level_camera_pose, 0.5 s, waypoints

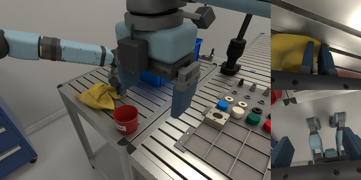R 19 150 202, 0 100 0, 71 0 -71, 94. L -93 440 595, 0 100 0, 82 0 -57, 12. Camera 456, -3 59 81, 100 6 0
R505538301500600500571500429094 L477610399500600500582500443012

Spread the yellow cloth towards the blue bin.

L491610405500600500582500443012
